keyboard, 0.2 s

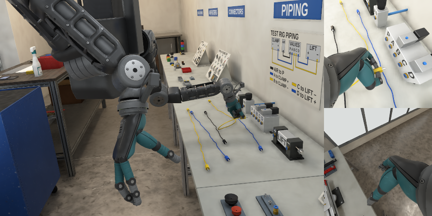R -39 315 514, 55 82 -13, -72 40 -57, 96, tips 15 -12 123, 21 106 124, 4 106 125, -13 107 122. L 395 589 1487, 42 80 -43, -2 -46 -89, 3, tips 17 -33 107, 19 -58 107, 6 -45 62, -10 -43 55. Base. Camera 1447, -3 31 95, 100 9 0

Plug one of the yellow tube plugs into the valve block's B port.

L> d13 f13 w20 k1 q3 j1 x3
